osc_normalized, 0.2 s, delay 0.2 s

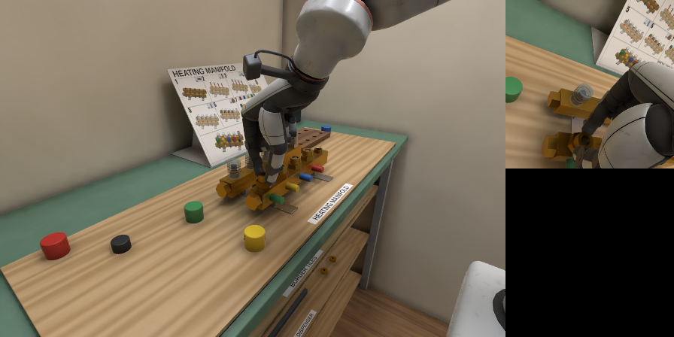R 527 126 96, 0 1 -100, 95 -32 0, 6, tips 21 48 176, 22 87 178, 10 64 89, -15 61 79, -31 59 72. Base. Camera 209 499 321, 63 -66 -41, -73 -68 -2

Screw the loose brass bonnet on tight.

[0.000, 0.000, 0.000, -0.003, -0.004, -0.600, 1.00, 0.000, 0.000, 0.000, 0.000, 0.000, 0.000, 0.000, 0.000, 0.000, 0.000, 0.000, 0.000, 0.000, 0.000, 0.000, 0.000, 0.000, 0.000]
